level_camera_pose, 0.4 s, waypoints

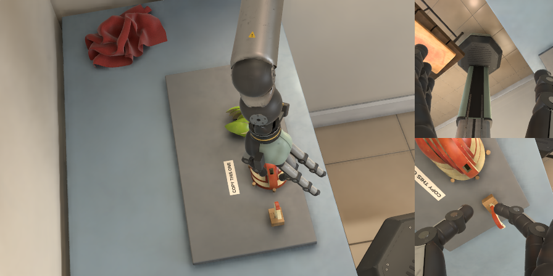R 49 1149 654, 10 99 -5, 92 -11 -36, 25, tips 0 -22 144, 23 98 134, 0 20 146, -23 98 133. L 308 867 271, 0 100 0, -82 0 57, 126, tips 0 76 145, 23 -74 147, 0 -74 147, -23 -74 147. Base. Camera 1270, -6 84 54, 100 8 0
R512787414510599495592489464025t500500500i500500500m500500500r500500500 L577717318500600500418500557126t500500500i500500500m500500500r500500500 B500500500

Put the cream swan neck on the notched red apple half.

R513792404508600501599492509026i500502498r500502498
